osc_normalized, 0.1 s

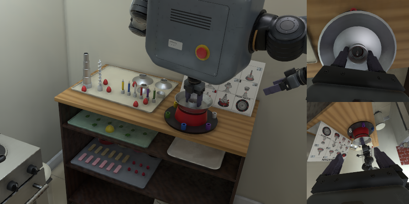R 376 -182 309, 7 76 -64, -100 9 0, 94. L 380 168 105, 17 -1 -99, -6 -100 0, 56. Base. Camera -896 -429 861, 73 48 -49, 58 -81 7

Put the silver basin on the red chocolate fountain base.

[0.000, 0.000, 0.000, 0.000, 0.000, 0.000, -1.00, -0.009, 0.002, -0.007, 0.000, 0.000, 0.000, 0.02, 0.000, 0.000, 0.000]
